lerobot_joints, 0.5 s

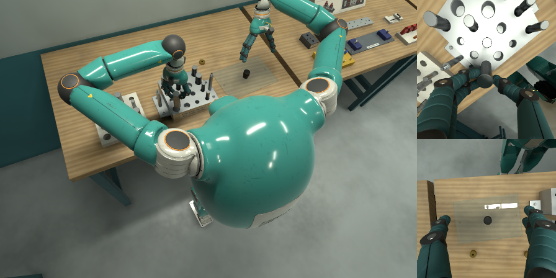R joints 74 68 -48 102 110 -115 -34, 372 -273 1047, -34 1 -94, 2 100 0, 126, tips 0 -75 146, 12 74 147, -12 74 147. L joints 87 56 -63 127 -83 95 -46, 328 116 1009, 0 0 -100, -72 -70 0, 18, tips 0 18 145, 12 -18 146, -12 -18 147. Torso joints 487. Base. Camera -211 302 1771, 37 -26 -89, -43 -90 8
{"right_j1.pos": 74.2, "right_j2.pos": 68.2, "right_j3.pos": -48.1, "right_j4.pos": 102.0, "right_j5.pos": 109.6, "right_j6.pos": -115.3, "right_j7.pos": -33.6, "right_grip.pos": 100, "right_thumb_x.pos": 0.0, "right_thumb_y.pos": -74.9, "right_thumb_z.pos": 145.6, "right_index_x.pos": 11.5, "right_index_y.pos": 73.7, "right_index_z.pos": 146.7, "right_middle_x.pos": -11.5, "right_middle_y.pos": 73.7, "right_middle_z.pos": 146.7, "left_j1.pos": 86.7, "left_j2.pos": 56.1, "left_j3.pos": -62.5, "left_j4.pos": 127.0, "left_j5.pos": -83.1, "left_j6.pos": 94.5, "left_j7.pos": -46.2, "left_grip.pos": 15, "left_thumb_x.pos": 0.0, "left_thumb_y.pos": 17.5, "left_thumb_z.pos": 145.0, "left_index_x.pos": 11.5, "left_index_y.pos": -18.3, "left_index_z.pos": 146.1, "left_middle_x.pos": -11.5, "left_middle_y.pos": -17.5, "left_middle_z.pos": 147.0, "t1.pos": 486.5, "forward.pos": 0.0, "left.pos": 0.0, "turn_left.pos": 0.0}

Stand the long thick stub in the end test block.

{"right_j1.pos": 74.2, "right_j2.pos": 68.2, "right_j3.pos": -48.1, "right_j4.pos": 101.9, "right_j5.pos": 109.6, "right_j6.pos": -115.3, "right_j7.pos": -33.7, "right_grip.pos": 100, "right_thumb_x.pos": 0.0, "right_thumb_y.pos": -74.9, "right_thumb_z.pos": 145.6, "right_index_x.pos": 11.5, "right_index_y.pos": 73.6, "right_index_z.pos": 146.8, "right_middle_x.pos": -11.5, "right_middle_y.pos": 73.6, "right_middle_z.pos": 146.8, "left_j1.pos": 85.1, "left_j2.pos": 57.1, "left_j3.pos": -62.9, "left_j4.pos": 128.9, "left_j5.pos": -84.4, "left_j6.pos": 93.8, "left_j7.pos": -45.8, "left_grip.pos": 3, "left_thumb_x.pos": 0.0, "left_thumb_y.pos": 1.0, "left_thumb_z.pos": 138.2, "left_index_x.pos": 11.5, "left_index_y.pos": -6.2, "left_index_z.pos": 142.0, "left_middle_x.pos": -11.5, "left_middle_y.pos": -2.9, "left_middle_z.pos": 141.8, "t1.pos": 486.6, "forward.pos": 0.0, "left.pos": 0.0, "turn_left.pos": 0.0}
